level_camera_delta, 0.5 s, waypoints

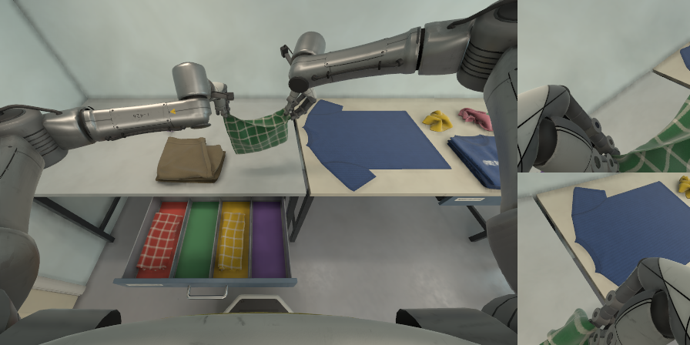R 112 422 613, -45 89 1, 78 38 50, 0, tips 17 42 135, 27 54 136, 6 54 135, -12 51 131. L -120 410 593, 7 98 18, -9 19 -98, 0, tips 17 -44 135, 25 -54 136, 6 -51 135, -11 -51 132. Base. Head 0 52. Camera 1551, 0 79 62, 100 0 0

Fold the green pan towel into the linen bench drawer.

R503519542503496497500t502520492i495487495m500495497r500501501 L502518562503499504500t502481492i497512495m499505497 B500500500
